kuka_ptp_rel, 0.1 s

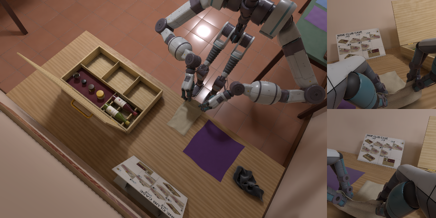R joints 51 36 -50 126 9 -66 73, 638 9 908, 24 42 -88, 97 -2 26, 0, tips 21 48 154, 29 65 156, 5 62 155. L joints 70 61 -73 128 13 -47 91, 631 113 907, 23 -43 -87, -97 2 -26, 0, tips 21 -47 155, 31 -65 156, 6 -61 155. Torso joints 480. Base. Camera 1327 168 2197, -37 -18 -91, -59 81 8

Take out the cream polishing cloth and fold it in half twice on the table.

R: PTP_REL {A1 1.98, A2 -0.53, A3 0.36, A4 -1.46, A5 4.55, A6 -2.00, A7 -0.63}
L: PTP_REL {A1 2.36, A2 -0.63, A3 -0.48, A4 -1.38, A5 5.93, A6 -0.87, A7 -2.48}
